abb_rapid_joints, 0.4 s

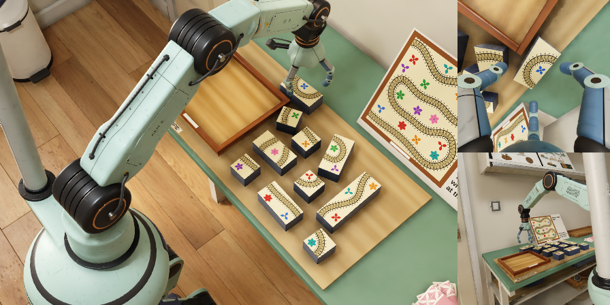R joints -5 46 67 -1 60 -1, 610 56 101, -1 0 -100, 99 12 -1, 96, tips 0 -56 147, 48 28 146, -48 28 146. Torso joints 265. Base. Camera -105 -651 1345, 28 45 -85, 78 -62 -7
MoveAbsJ [-5.1,45.9,66.5,-1.0,59.5,-1.4], vmax, fine, tool0;
g_MoveTo 95.6;
Set_thumb [0.0,-56.2,146.7];
Set_index [48.3,27.5,146.3];
Set_middle [-48.3,27.5,146.3];
Set_torso [265.4];
Set_base [0.0,0.0,0.0];

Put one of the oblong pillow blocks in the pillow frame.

MoveAbsJ [-5.4,48.4,62.9,-0.6,60.3,1.9], vmax, fine, tool0;
g_MoveTo 96.1;
Set_thumb [0.0,-56.4,146.7];
Set_index [48.6,27.7,146.3];
Set_middle [-48.6,27.7,146.3];
Set_base [-0.2,0.2,0.0];
